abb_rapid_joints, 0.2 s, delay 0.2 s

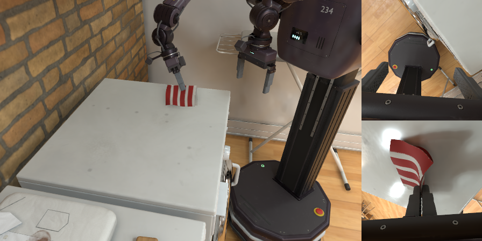R joints -52 111 32 104 -54 36 155, 416 -300 896, -10 51 -86, -54 -75 -38, 2. L joints 124 5 -100 118 -67 26 -155, 303 -53 1000, 0 0 -100, 0 -100 0, 110. Torso joints 702. Camera 932 479 1436, -43 -67 -60, -84 55 0
T_ROB_R: MoveAbsJ [-51.5,110.7,31.8,103.9,-54.3,36.5,155.4], vmax, fine, tool0;
T_ROB_R: g_MoveTo 2.1;
T_ROB_L: MoveAbsJ [123.9,4.6,-99.9,117.7,-67.3,26.4,-154.6], vmax, fine, tool0;
T_ROB_L: g_MoveTo 110.0;
Set_torso [701.5];

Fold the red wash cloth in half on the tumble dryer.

T_ROB_R: MoveAbsJ [-50.7,104.8,29.1,103.6,-53.5,36.1,149.2], vmax, fine, tool0;
T_ROB_R: g_MoveTo 0.0;
T_ROB_L: MoveAbsJ [123.8,4.7,-100.0,117.6,-67.3,26.4,-154.7], vmax, fine, tool0;
